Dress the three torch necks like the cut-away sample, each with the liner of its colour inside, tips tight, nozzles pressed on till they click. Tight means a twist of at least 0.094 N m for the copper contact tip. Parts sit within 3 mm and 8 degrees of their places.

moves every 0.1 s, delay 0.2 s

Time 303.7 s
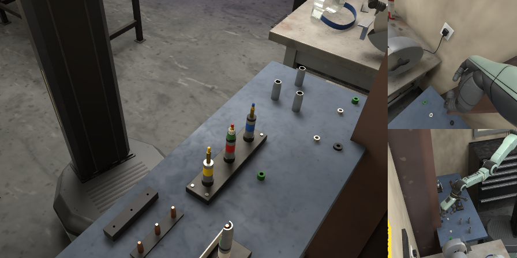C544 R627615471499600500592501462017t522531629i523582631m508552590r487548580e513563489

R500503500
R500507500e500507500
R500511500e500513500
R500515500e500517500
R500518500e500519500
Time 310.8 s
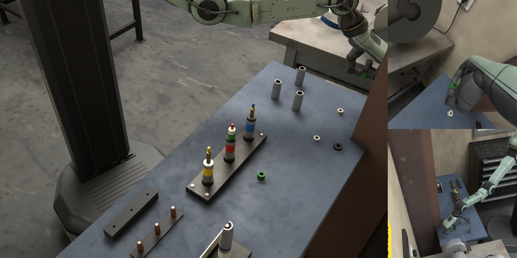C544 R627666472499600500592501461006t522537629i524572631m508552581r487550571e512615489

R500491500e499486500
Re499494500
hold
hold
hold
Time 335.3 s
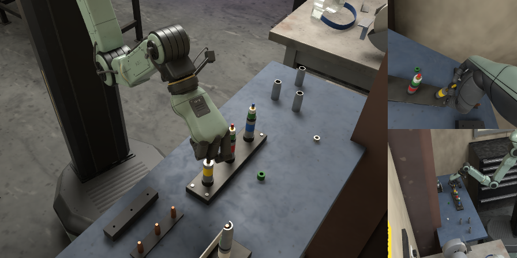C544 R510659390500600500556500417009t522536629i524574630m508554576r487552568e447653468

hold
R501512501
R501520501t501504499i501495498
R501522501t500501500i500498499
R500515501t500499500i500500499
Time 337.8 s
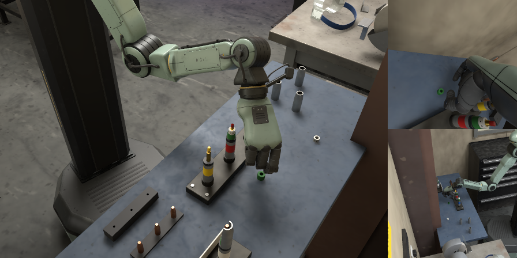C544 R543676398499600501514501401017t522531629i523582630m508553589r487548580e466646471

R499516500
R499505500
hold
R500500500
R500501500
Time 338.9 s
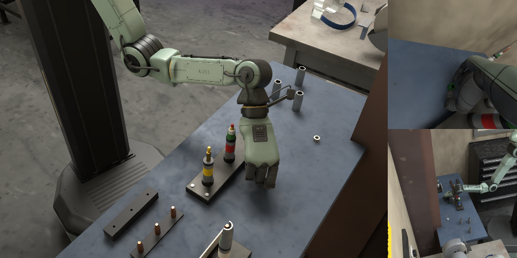C544 R544689398499600501509501400017t522531629i523582630m508553589r487548580e465647473

Ri501495500
Ri501495500
Rt500501499i501495500
Rt500502499i500495500
Rt500503500i500495500
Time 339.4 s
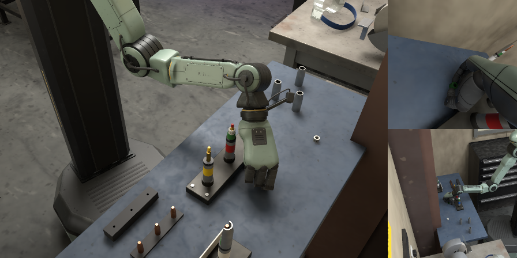C544 R544691398499600501509501400009t522536629i524575631m508553589r487548580e465648473

Rt500500499i500499499
R500497500t500502499i500498498m500500498r500501498
R500494500t501504497i501496497m500500496r500500496
R500490500t501505498
R500489500t501505498i501494498m500500496r500500496
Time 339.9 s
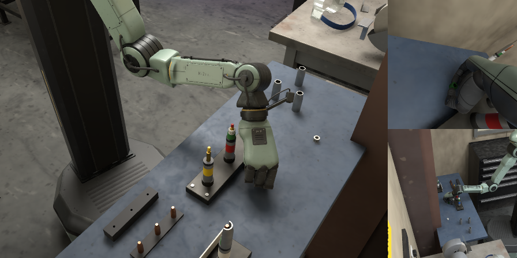C544 R544691398499600501509501400007t522536628i524572630m508553589r487548580e465648473

R500492500t500505499m500500496r500500497
Rm500500496r500500497
Rm500500496r500501497
Rm500500496r500501497
R500498500
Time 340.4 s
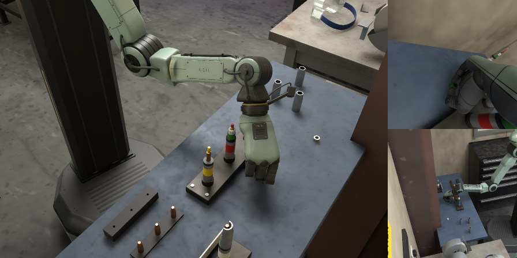C544 R544687398499600501509501400006t522538628i524571631m508553582r487548574e466647473

R499484500499500500500m500500497r500501497
R498468500499499500500
R494455499499499500500m500501498r500501498
R488448498499498501500r500501498
R480448497498498502500
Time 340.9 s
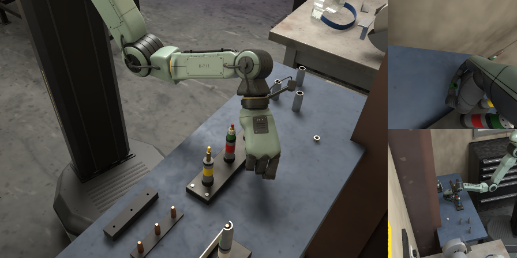C544 R544680398500600500510500400006t522538628i524571631m508553577r487550569e466647472

R473452495
R466461493499498501500
R460470491499498501500
R454484490499498502500
R452496489499499502500
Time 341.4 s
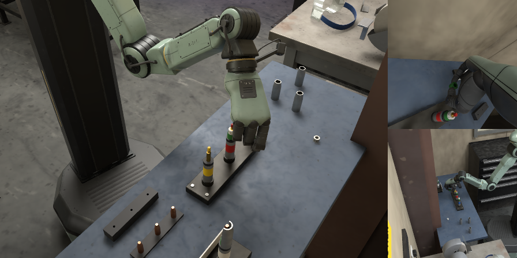C544 R531654396499600496513496401006t522538628i524571631m508554576r487551567e466646469

R462507491499499501500
R475512495
R488509498
R496503499
R500501500500501501500
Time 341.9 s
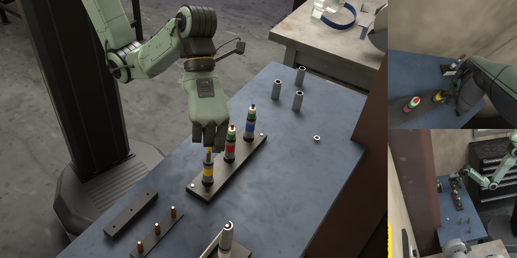C544 R510652391498600494516495401006t522538628i524571631m508554576r487551567e454651470

hold
R500500500
R500501500
R500505499
R501510499
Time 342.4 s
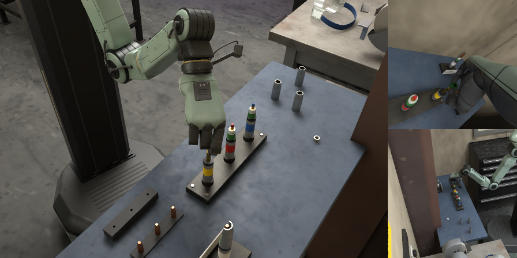C544 R510653391497600494515495401006t522538628i524571631m508554576r487551567e454651470

R501511500
R501509500
R501506499
R501504499
R501502500
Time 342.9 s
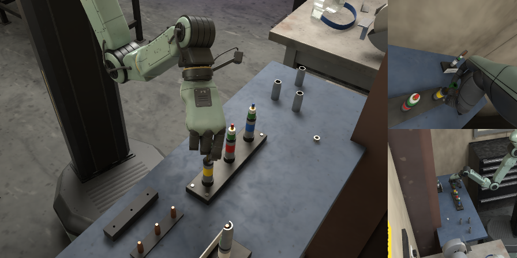C544 R510657390497600494515495401006t522538628i524571631m508554576r487551567e452652471

R501501502
R499500502
R498500501
R498501499
R498501497
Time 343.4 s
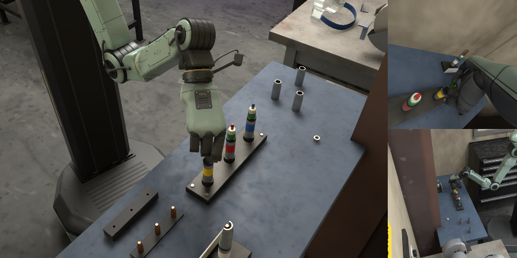C544 R510658391497600494515495401006t522538628i524571631m508554576r487551567e452653472

R500501497
R502501499
R502503500
R501505501
R500505501
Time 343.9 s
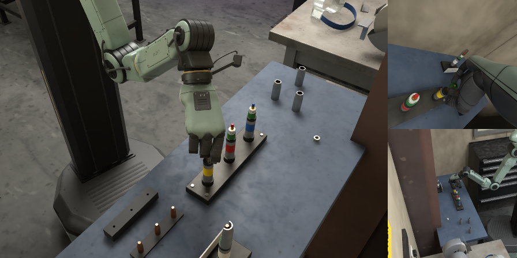C544 R510659390497600494515495401006t522538628i524571631m508554576r487551567e452652471

hold
Rt501505499i501493497r500501500
Rt501503500i501495498
Rt501502500i501497498m500500501r500500501
Rm500499502r500499503
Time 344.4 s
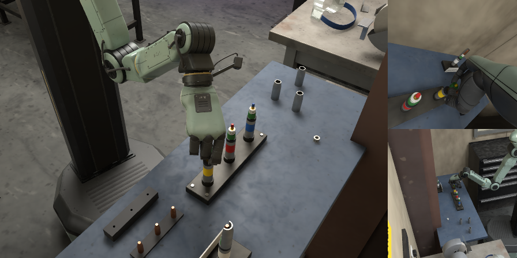C544 R510660390497600494515495401006t522538628i524571630m508554576r487551567e451653472

R500503500m500499503
R500509500t500503499i500497499m500499503r500499503
R500513500t500501500i500498500m500500501r500499500
R500512500t500501500i500499500m500501498r500501498
R500508501t500499500i500501500r500501498
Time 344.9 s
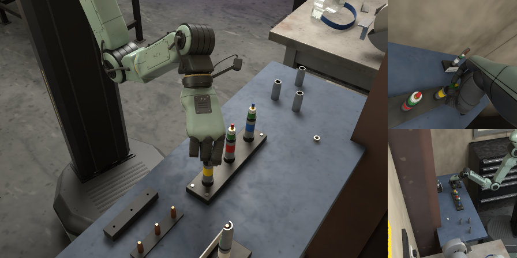C544 R510662390497600494515495401006t522537629i525571630m508553579r487551570e450653473

hold
R500501500t500499500i500501500
R500499500t500498500i500501500
R500490500t500494501i500506499m500499501
R500474501t500493500i499510499m500500503r500498505
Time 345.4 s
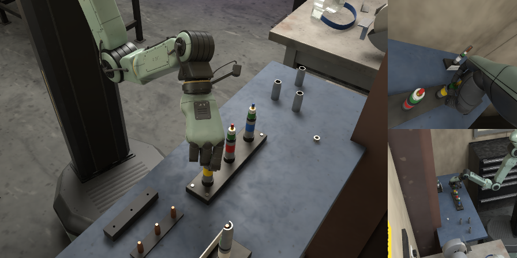C544 R510665390497600494515495401008t522536629i524572631m508554577r487551569e449654474

R501460502500499500500t500499500i499504500m500499507
R503452502t500500499i499503500m500500507r500499506
R513457506501499500500t500502499m500500507r500499506
R529471514501498500500t500501499i500501500m500500506r500499505
R541489520501497501500r500499504
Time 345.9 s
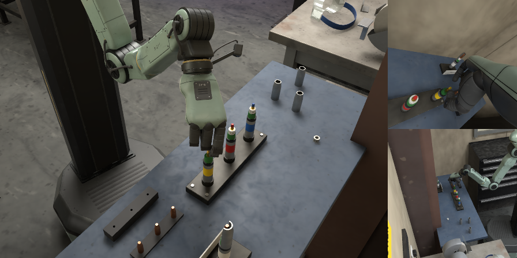C544 R510650391498600494516494401016t522531629i523579630m508553583r487549574e455650469

R545505523502498501500
R545516523502498500500
R544521522501497499500
R543524522501497499500
R542525521501498499500
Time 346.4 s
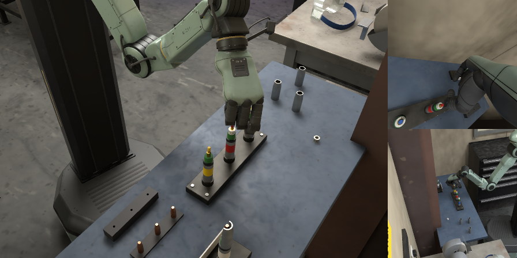C544 R531646401497600496520497402015t522532628i523580630m508553589r487548579e468645469

R542526521501498498500
R542527521501497498500
R542528522501497499500
R542528522501497499500
R542527521501498498500
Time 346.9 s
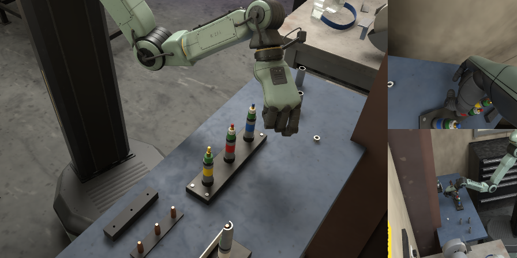C544 R554660413498600498524499403015t522532628i523580630m508553589r487548580e475643475

R541527521501498498500
R539528521501497498500
R536530520
R528529516
R519525510500499499500
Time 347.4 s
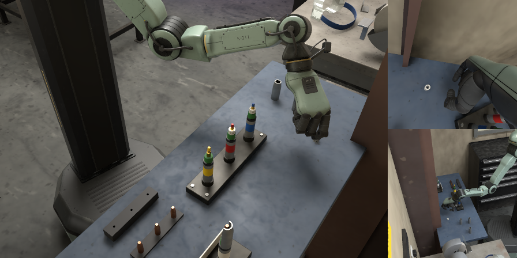C544 R577675425498600500529501404015t522532628i523580630m508553589r487548580e485637479

R510518505
hold
hold
R499500499
hold
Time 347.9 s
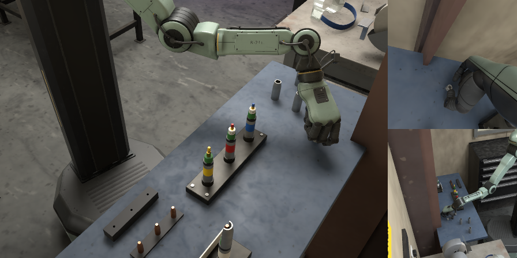C544 R586686431498600500530501405015t522532628i523580630m508553589r487548580e491632481

hold
R501504500
R502508501
R502511501
R501511500t500501500i500499500
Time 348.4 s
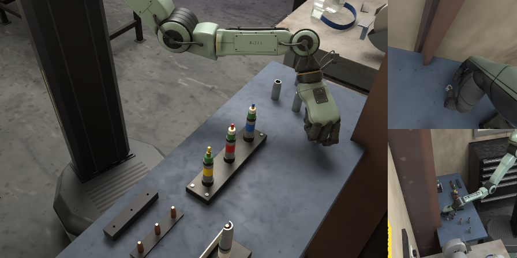C544 R586687431499600500530500405015t522532628i523580630m508553589r487548580e490633481

R500508500t500505500i500495500
R500504500
Ri501495500
Ri500496500
Rt500501500i500496500
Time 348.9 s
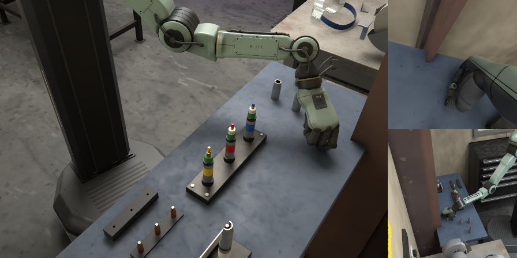C544 R587691431499600500530500405010t522536628i523576630m508553589r487548580e491632481

Rt500502500i500496501
Rt500503500i500496501
R500500500t500503500i500499501
R500497500t500500499i500499499
R500494500t501502498i501497498m500500497r500501497
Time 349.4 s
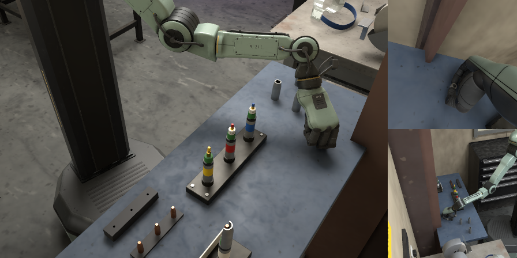C544 R587691431499600500530500405005t522538629i524571631m508553589r487548580e491632481

R500489499t501504498i501495497m500500496r500500496
R500487500
R500492500t500506498i501495498m500500496r500500497
Rm500500496r500500497
Rm500500496r500500497
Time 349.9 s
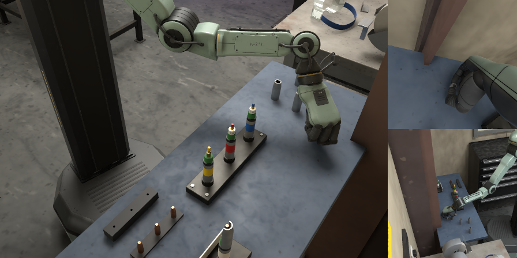C544 R587687431499600500530500405003t523539628i524570630m508553585r487548576e491632481

R500499500m500500496r500501497
Ri501494498m500500496r500501497
R498498499
R489490495m500501497r500501497
R479481490
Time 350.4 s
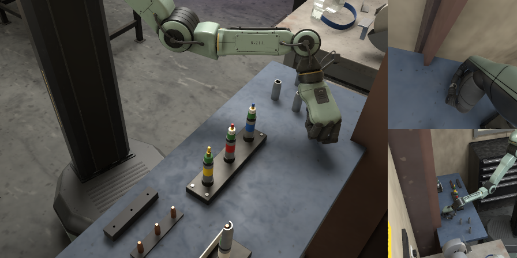C544 R587687431499600500530500405003t522539628i525570630m508553579r487549571e491632481

R468475484
R460473479499499501500m500500499r500501498
R456474478
R455475478
R455474478500500502500
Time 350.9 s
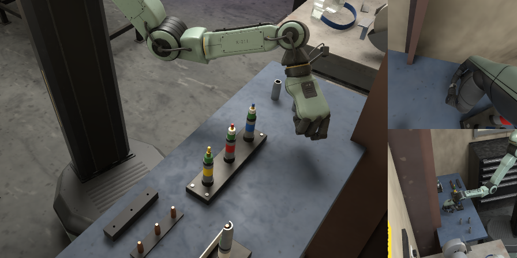C544 R574676424499600499531499405003t522539628i525570631m508554576r487551568e482640480

R455473477499500502500
R456474477499500502500
R456476478
R456476477499500502500
R454477476
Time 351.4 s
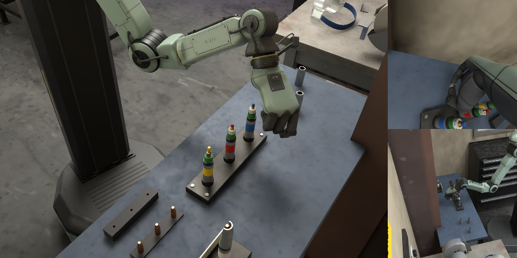C544 R550662412498600498531498405003t522539628i525570631m508554576r487551567e469646476

R453479475500500502500
R453483474500499502500
R454491474499499502500
R457498476499500502500
R468506483
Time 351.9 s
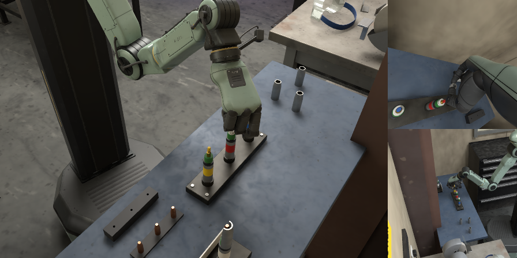C544 R525650399497600497532498405003t522539628i525570631m508554576r487551567e461648469

R480512490
R490510495t502505499
hold
hold
Rt500503499i500496498
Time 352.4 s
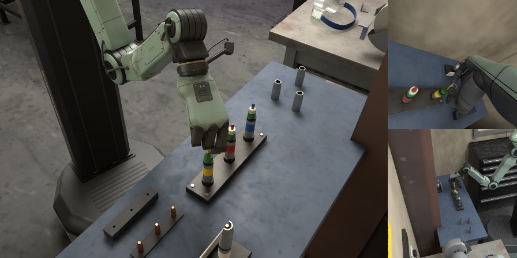C544 R509653391495600496533498405003t522539628i525570631m508554576r487551567e452651468

Rt500502499i500498498m500500501r500500502
R501502499497500500500m500500503r500499503
R501504498496500500500i500498499m500499504r500499503
R501506499497500500500r500499502
R501508500r500500502
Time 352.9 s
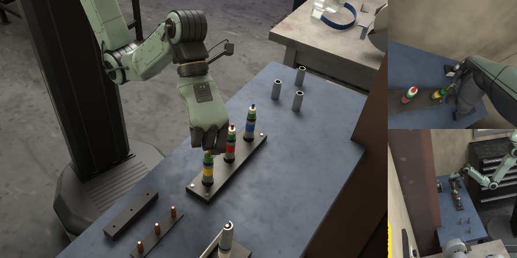C544 R510653390495600494532496405004t523539629i524570630m508554577r487551569e452652469

R500509500m500500501
R500509499
R501506499
R501503499
R501501500
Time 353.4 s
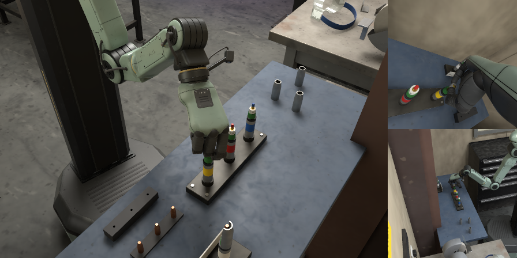C544 R510658390495599491532494406004t523539629i524570630m508553580r487550572e450653472

R500501501
R499501501
R498500501
R498500499
R499501497
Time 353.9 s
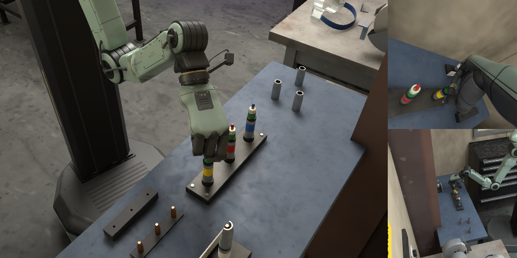C544 R510659390495599491532493406004t523539629i524570630m508553580r487550572e449653472

R501501497
R502501499
R502504500i501497498
R500506501t500504499m500500499r500500499
Rt500505499i500497498m500501498r500500498
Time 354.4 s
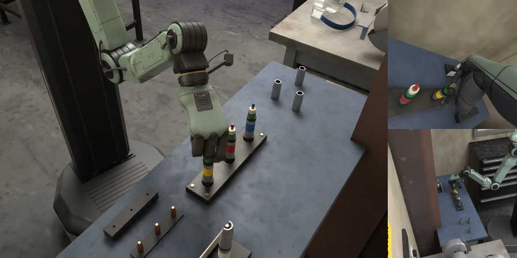C544 R510659390495599491532493406004t523538629i524570630m508553580r487550572e449653472

Ri500496499m500501497r500501497
R500502500t500505499m500501497
Ri501496498r500501498
Rt501505498
R499499500m500500499
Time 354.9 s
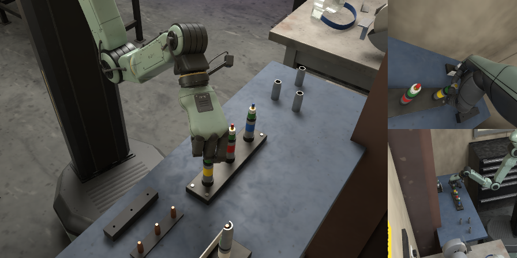C544 R510660390495599491532493406003t523540628i525569630m508554577r487551569e449654473

R499496500
R500498501t500504499i500497499
R501500502t500502499i500499500
R502503501t500501500m500499502r500499501
R502504500m500499503r500499502
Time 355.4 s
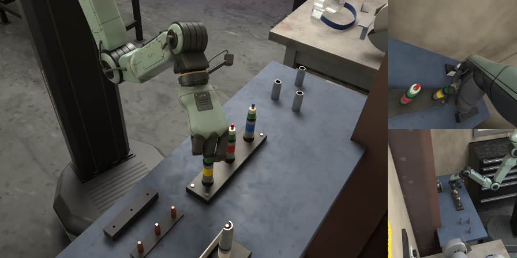C544 R510659390495599491532493406003t523540628i525569629m508554576r487552568e449653472

R501503501m500499504r500499503
R499501502t500503499i500497499
R497500501
R496500499i500498500r500500501
R497501498t500502499i501497499
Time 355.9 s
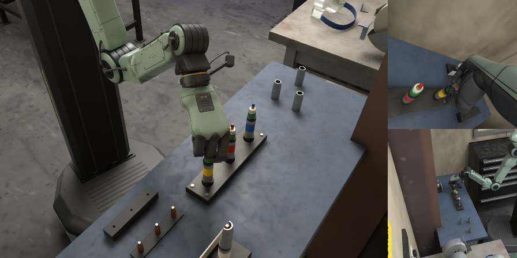C544 R511660391495599491532493406002t523540629i525568630m508553580r487550571e449654473

R499501497t500503499m500500499r500500499
R500501498i501496499m500501498
R501501500t500505499m500501497r500501497
R500504500t500505498i500496499
R498506500t500505498m500500498
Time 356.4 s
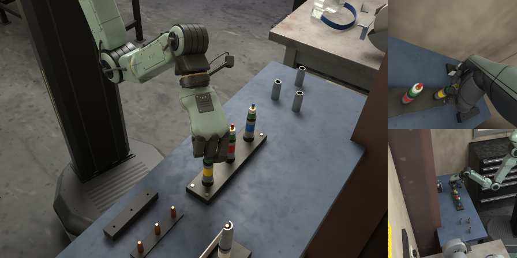C544 R510661390495599491533493406001t523540629i525567629m508553579r487550570e449654473

Rt499506498i500495498
Rr500500499
Rt500505498
hold
hold
